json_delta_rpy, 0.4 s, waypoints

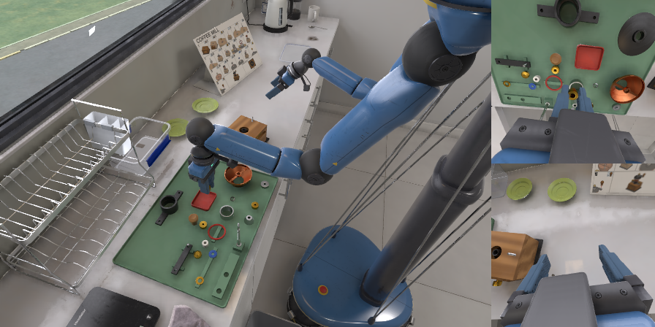R 623 -217 1002, 63 19 -75, 29 -96 0, 94. L 520 387 1002, 0 0 -100, 13 -99 0, 19. Base. Camera 91 845 1737, 37 -59 -71, -84 -54 1

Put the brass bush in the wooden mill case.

{"right": {"position": {"x": 0.0, "y": 0.1, "z": 0.1}}, "left": {"position": {"x": 50.5, "y": -139.8, "z": 8.0}, "rotation": {"roll": -0.2, "pitch": 0.3, "yaw": -2.7}, "grip": 0.00}}
